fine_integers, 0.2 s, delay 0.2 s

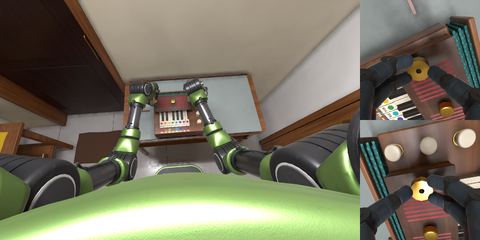R 562 -105 188, 0 0 -100, -100 9 0, 17, tips 0 -17 144, 12 17 146, -12 17 145. L 559 113 189, 0 0 -100, 86 -50 0, 17, tips 0 18 144, 12 -17 146, -12 -16 145. Base. Camera 90 -4 1044, 36 -3 -93, -8 -100 0
56180,-10486,18773,21175,-23201,92,1717,0,-1745,14410,1152,1690,14589,-1151,1674,14538,55922,11280,18938,27228,15657,-33,1741,0,1799,14445,1151,-1671,14612,-1152,-1633,14511,0,0,0

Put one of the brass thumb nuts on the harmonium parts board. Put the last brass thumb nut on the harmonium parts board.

55255,-19333,18206,19167,-24872,52,272,0,-945,14210,1152,957,14317,-1152,774,14239,49900,16795,17789,27231,15665,-39,272,0,931,14147,1152,-1009,14417,-1152,-971,14255,-6,17,3
